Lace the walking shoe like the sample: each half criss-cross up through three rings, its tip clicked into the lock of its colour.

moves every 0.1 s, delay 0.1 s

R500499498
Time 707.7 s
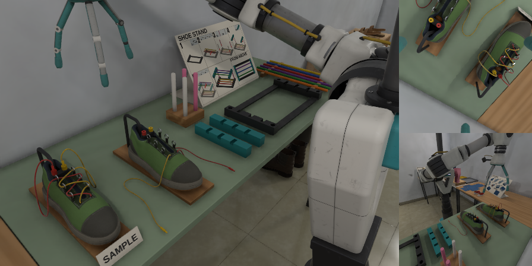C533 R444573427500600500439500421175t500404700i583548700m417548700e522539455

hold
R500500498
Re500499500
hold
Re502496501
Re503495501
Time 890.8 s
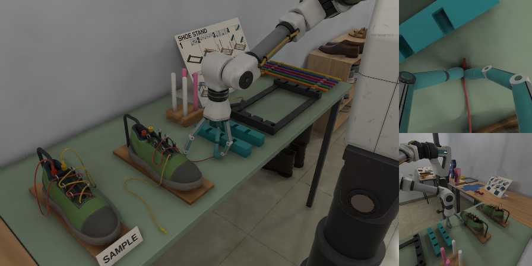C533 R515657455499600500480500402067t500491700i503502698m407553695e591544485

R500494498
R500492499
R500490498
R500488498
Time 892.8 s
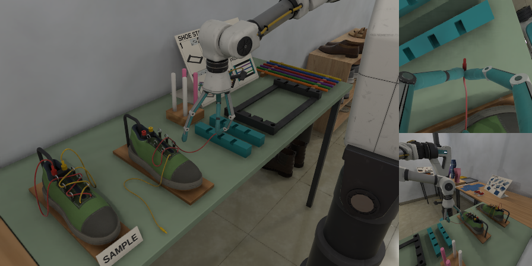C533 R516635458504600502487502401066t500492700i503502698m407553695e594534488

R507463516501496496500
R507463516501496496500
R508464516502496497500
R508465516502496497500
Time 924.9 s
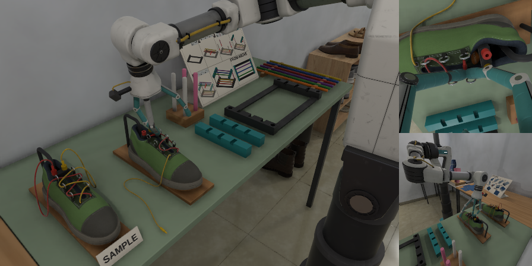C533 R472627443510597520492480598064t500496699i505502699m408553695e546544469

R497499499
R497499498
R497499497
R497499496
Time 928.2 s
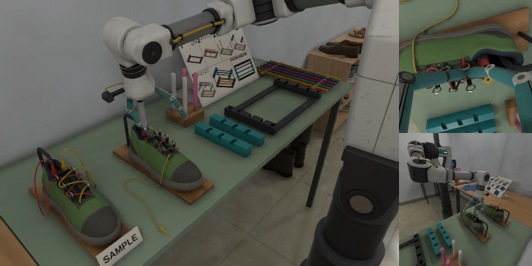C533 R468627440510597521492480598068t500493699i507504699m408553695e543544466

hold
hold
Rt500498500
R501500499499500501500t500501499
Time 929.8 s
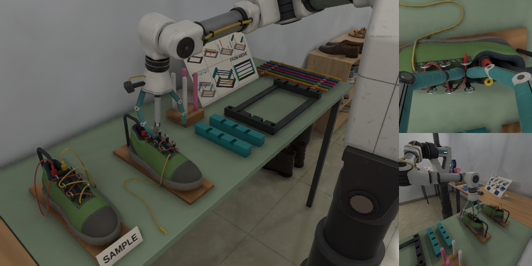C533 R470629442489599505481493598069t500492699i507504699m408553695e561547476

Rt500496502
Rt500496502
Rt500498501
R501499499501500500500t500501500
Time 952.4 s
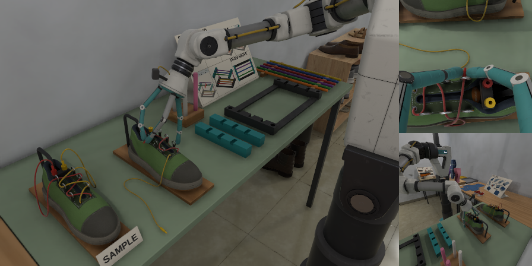C533 R466630438455580460468528591085t500489700i507504700m389564684e588556481

Rt500503499
Rt500504499i498497499
Rt500505499
hold
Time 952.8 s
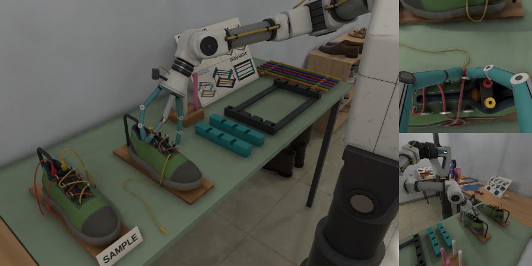C533 R466630438455580460468528591084t500490700i507504700m389564684e588556481

hold
hold
hold
hold
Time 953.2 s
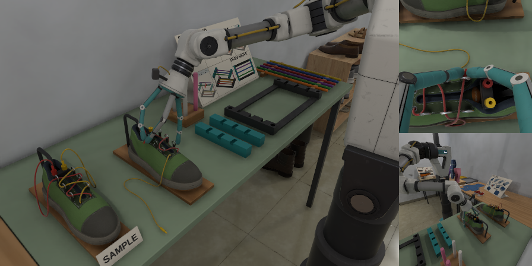C533 R466630438455580460468528591083t500491701i507504700m389564684e588556481

R499498498
R497498496
R496498494502500499500
R495497492503499498500
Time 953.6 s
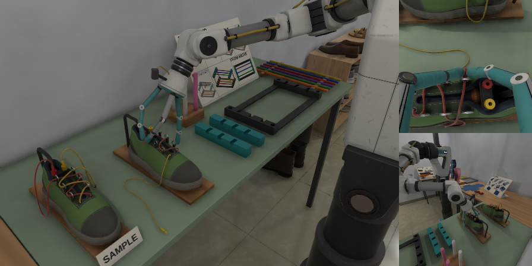C533 R465630438455580460468527591083t500492700i507504700m389564684e588556481

R495496492505499495500
R495494493507498493500e479490500
R495494494508498491500
R495493494509498490500
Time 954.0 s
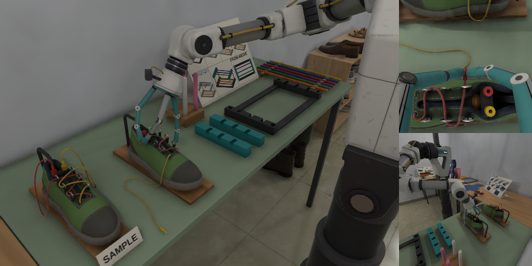C533 R464629436460585464468524592083t500492700i507504700m389564684e583555480

R496494494509498490500
R496493494510497490500
R496493492510497490500
R495492492510498491500
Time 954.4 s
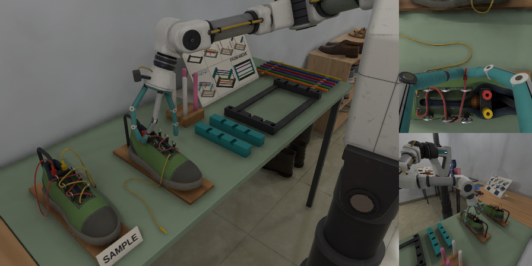C533 R463629435470591471468519593083t500492700i507504700m389564684e573551479

R496492491510498491500
R496491491510498491500
R495490490510498490500
R495491491509499490500
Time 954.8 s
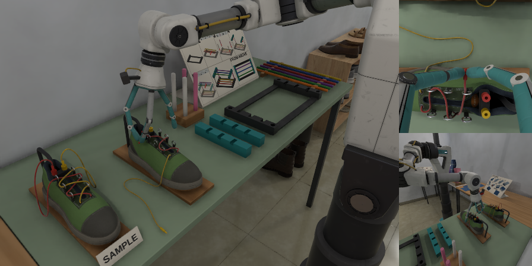C533 R462626433482597482467511594083t500492700i507504700m389564684e563548477

R495491491509499491500
R496491490507499493500
R496491490506499495500
R497492489
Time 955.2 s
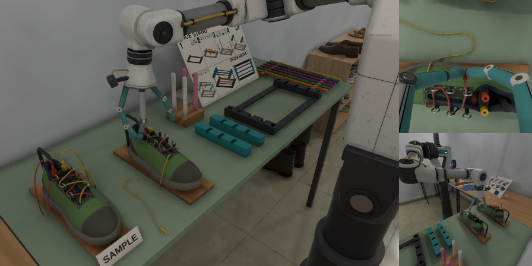C533 R461624431492599491467506594083t500492700i507504700m389564684e553544473

R497492489
R497493489501499499500
R496493489
R496493489e492494497
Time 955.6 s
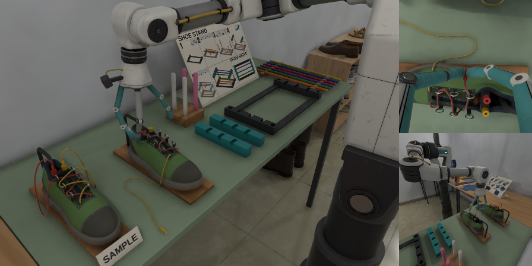C533 R460622428494600494466504594083t500492700i507504700m389564684e549543471

R496493490
R497493490501500499500
R497492489
R497493489501499499500
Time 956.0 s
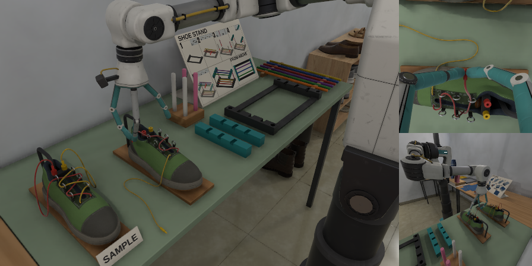C533 R459620425495600494466504594083t500492700i507504700m389564684e546541469

R498494490
R498495493
R499497495
hold
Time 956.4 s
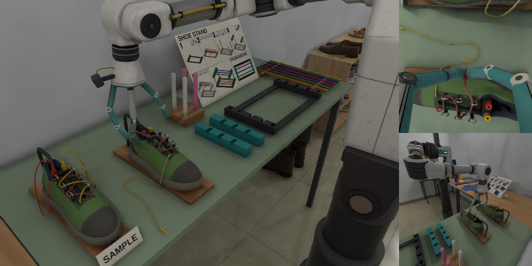C533 R458618422496600495465503594083t500492700i507504700m389564684e543540468

hold
hold
Rt500499500i502501500m504498503
hold
Rm504498503
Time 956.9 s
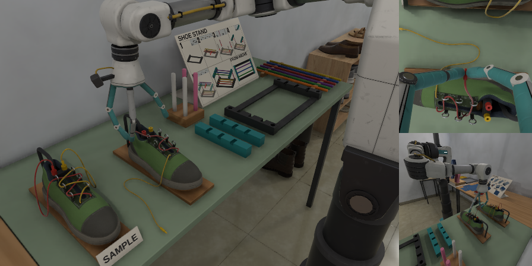C533 R458618422496600495465503594083t500492700i507504700m389564684e543540468

Rt500499499m504498502
Rt500500499i499499499m504498502
Rm504498502
Rm504498503
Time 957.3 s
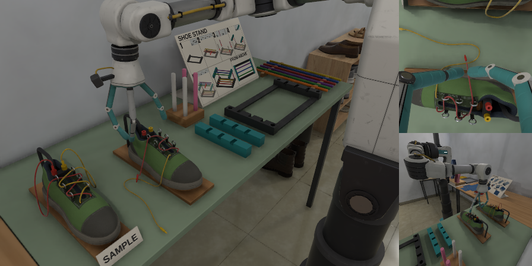C533 R458618422496600495465503594080t500491700i508505700m396560688e543540468

Rm504497502
Rm504497502
Rm504497502
Rm504498502
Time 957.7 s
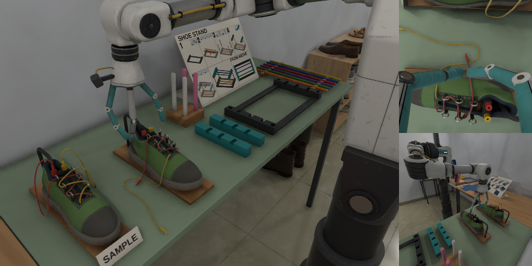C533 R458618422496600495465503594075t500491699i508504699m401557691e543540468

Rm504498502
Rm504498502
Rm504498502
R500499498501502500500m504498502
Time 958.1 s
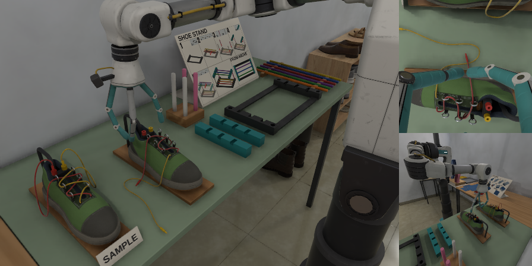C533 R458618422496600495465503594072t500491699i508504699m405555693e543540468

R501499498501505500500m504498502
R501499498500509500500m504497502
R501499498500514500500m504497502
R500498498500517500500m504497502
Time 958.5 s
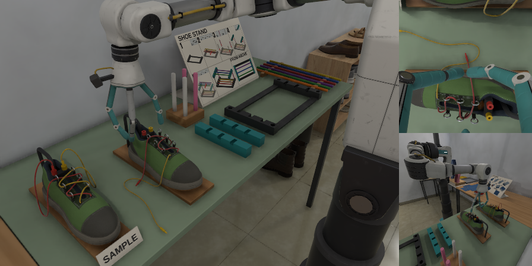C533 R458618422496600496468503595069t500491699i508504699m410552695e543540468

R500498498500519500500m504498502
R500498498500519500500m504498502
R501499498501520501500m504498502
R501499498501520501500m504498502
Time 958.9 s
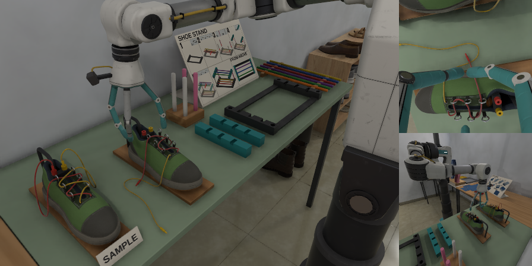C533 R458618422495600496490503599064t500491699i508504699m415549698e543542467

R502500497500520500500m504498502e501502500
R501499498500518500500m504498501
R501499498500514500500m504498501
R501499498500510500500m504498501
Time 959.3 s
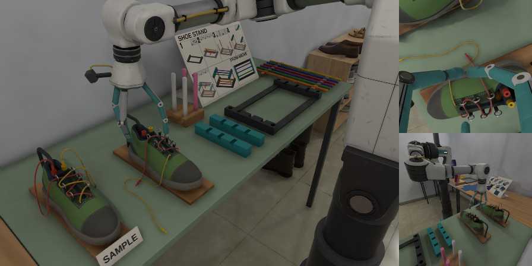C533 R458618422494600498513503599060t500491699i508504699m420546701e544543467

Rm504497501
Rm504497501
Rm504497501
Rm504498501
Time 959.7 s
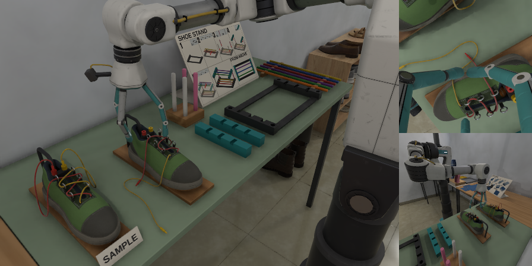C533 R458618422493600498521503598056t500491699i508504699m425543702e544543467

Rm504498501
Rm504498501
Rm504498501
Rm504498501
Rm504498501
Rm504498501
Rm504498501
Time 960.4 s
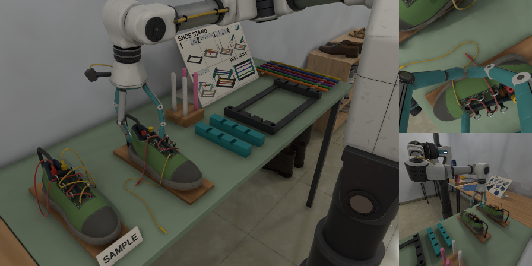C533 R458618422494600498521503598050t500491699i508504699m433538704e544543467

Rm504497501
Rm504497501
Rm504497501
Rm504498501
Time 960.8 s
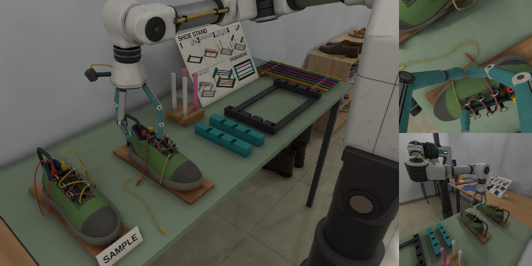C533 R458618422493600498521503598046t500491699i508504699m438535705e544543467

Rm504498501
Rm504498501
Rm504498500
Rm504498500
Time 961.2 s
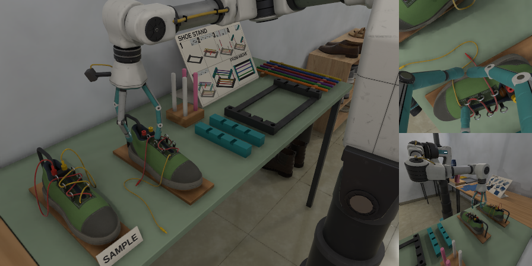C533 R458618422493600498521503598042t500491699i508504699m444532706e544543467

Rm504498500
Rm504498500
Rm504498500
Rm504498500
Rm504497500
Rm504497500
Rm504498500
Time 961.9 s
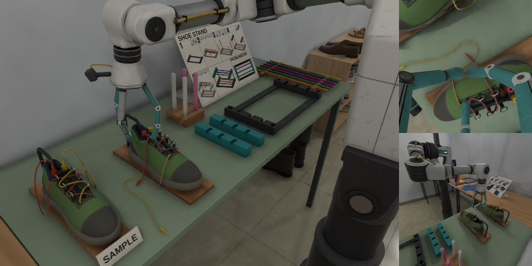C533 R458618422494600498521503598036t500491699i508504699m451528706e544543467

Rm504498500
Rm504498500
Rm504498500
Rm504498500
Rm504498500
Rm504497500
Rm504497500
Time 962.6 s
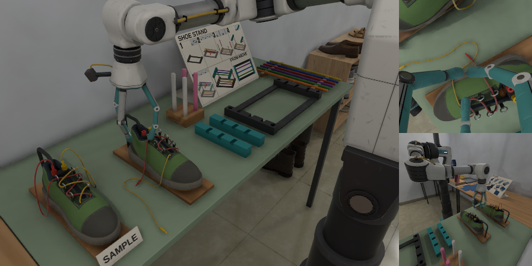C533 R458618422494600498521503598030t500491699i508504699m459524706e544543467

Rm504498500
Rm504498500
Rm504498500
Rm504498500
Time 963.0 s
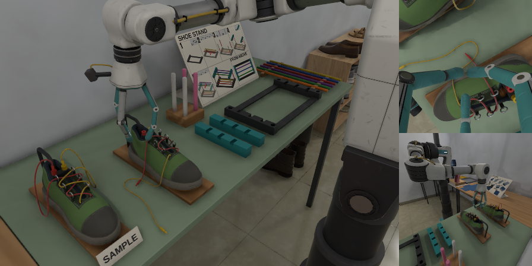C533 R458618422494600498521503598026t500491699i508504699m465520706e544543467

Rm504498500
Rm504498499
Rm504497499
Rm504497499
Rm504498499
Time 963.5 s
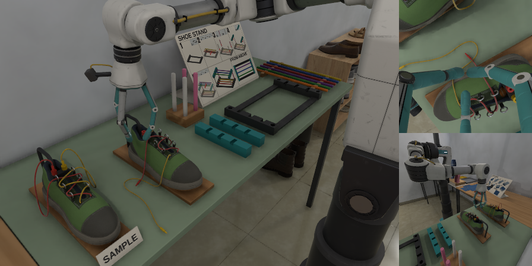C533 R458618422493600498521503598021t500491699i508504699m471517705e544543467

Rm504498499
Rm504498499
Rm504498499
Rm504498499
Rt500499499i501501499m499501499
Rm496502501
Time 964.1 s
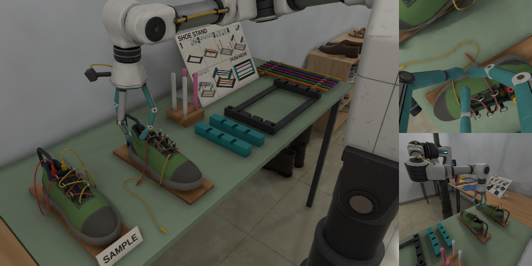C533 R458618422493600498521503598016t500491699i508504699m478513703e544543467

Rt500498500i502501500m496502501
Rt500497501i503502501m496502501
Rt500497501i503502501m496502501
Rt500497500
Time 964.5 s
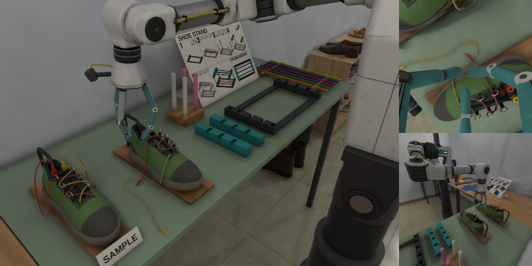C533 R458618422494600498521503598023t500488699i510506699m474515704e544543467

Rt500498500i502501500m496502501
Rt500498500i502501500m496502500
Rm496502500
Rm496503500
Rm496503500
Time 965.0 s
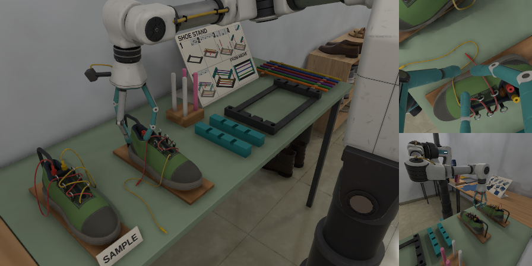C533 R458618422494600498521503598031t500485699i513507699m468518705e544543467

Rm496503500
Rm496502500
Rm496502500
Rm489506500
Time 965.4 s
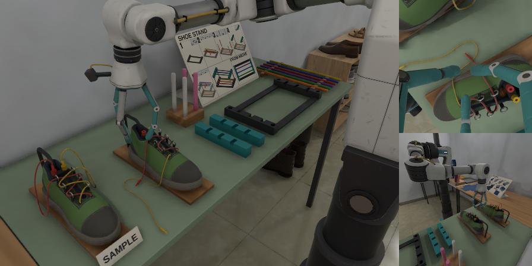C533 R458618422494600498521503598035t500485699i513508700m463522705e544543467

R500499499501497500500m489506500
R500499499501493500500m489506500
R500499499501487500500m489506499
R500499499500482500500m489506499
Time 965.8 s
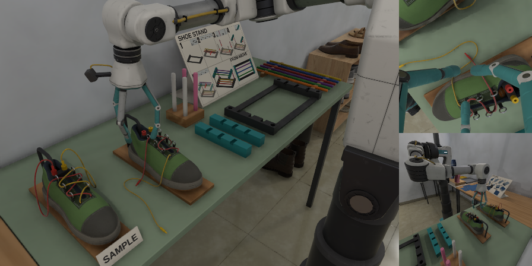C533 R458618422494600499518503598044t500485699i513508700m451528705e544543467

R499499499500478499500m489506499
R499500500501476499500m489506498
R499500499501476499500m489506498
R500500499501476500500m489506497
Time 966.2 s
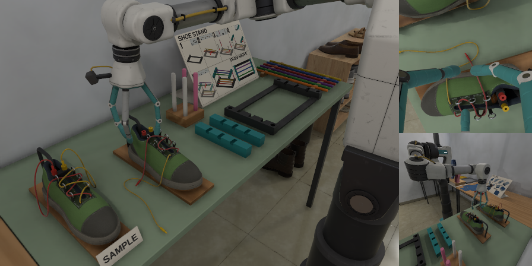C533 R458618422495600497495502600055t500485699i513508700m438536704e543542467

R501499499501476500500m490506497e499493501
R500499500501476500500m491506497
R500499500501476499500
R500500499500475499500m496503499
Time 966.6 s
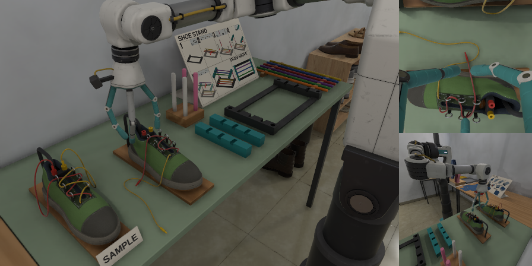C533 R458618422496600497467501595065t500485699i513508700m424543700e543540467

R500500499500475499500m497502500
R500499499500476500500m497502500
R500499499501476500500m497502499
R500499498501476500500m496502499
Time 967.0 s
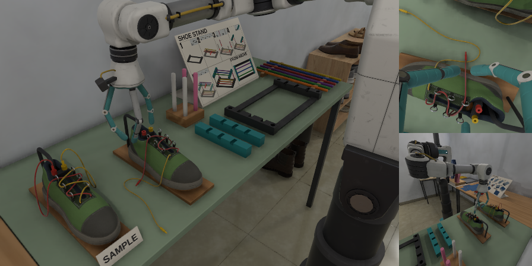C533 R458618422498600496442502581069t500485699i513508700m419547699e542539467

R500499498501476499500m496502499
R500499499501476499500e496493499
R500499499501476499500m497501499
R500499499501476500500
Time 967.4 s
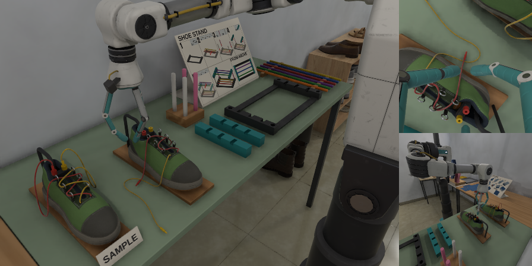C533 R458618422499600497421501562073t500485699i513508700m415549698e541538466

R500500499501475500500
R500500499501475500500
R500501499500476500500
R500501499500476500500
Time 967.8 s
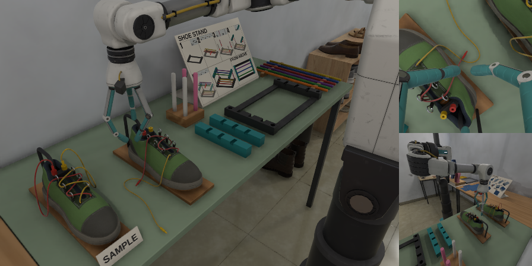C533 R458619422500600498407501536074t500485699i513508700m413550698e540536466

R501501499501476501500
R500500499501476501500
R500500499501476501500
R500500499501476500500e498495500
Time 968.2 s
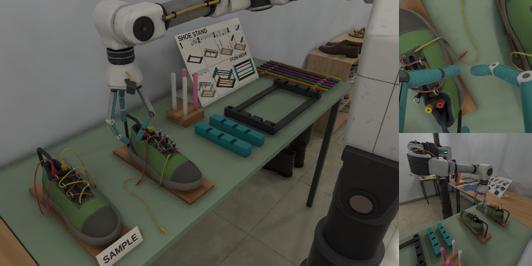C533 R458619422500600498400500509074t500485699i513508700m413550698e540536466

R501500498501476500500
R501500498501476500500
R500499498500475500500
R500500499500475500500
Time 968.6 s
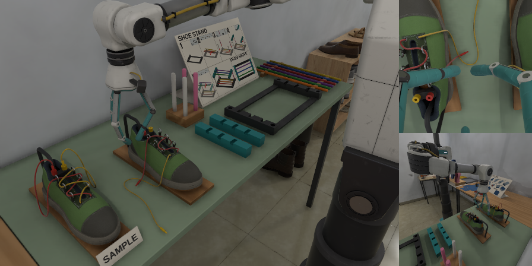C533 R459620422500600499402500481074t500485699i513508700m413550698e539534466

R500500499501476500500
R500500499501476501500
R500500499501476501500
R500500500501476501500e500495501
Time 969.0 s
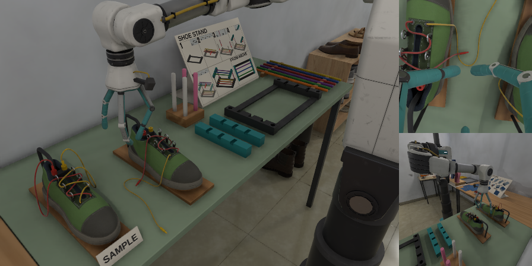C533 R459620423500600499410500457074t500485699i513508700m413550698e539534466

R500501500501476500500
R500501499501476500500
R501503499500476500500
R501503499500476500500
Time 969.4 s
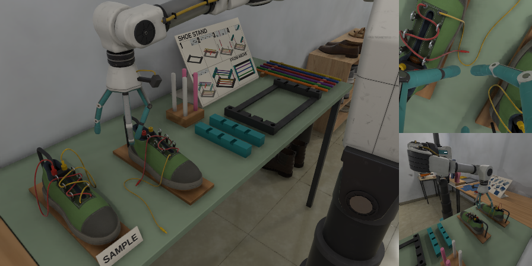C533 R459620423500600500426500433074t500485699i513508700m413550698e538532466

R501503499500476500500
R500503499500475500500
R500503499500475500500
R500503499500476500500
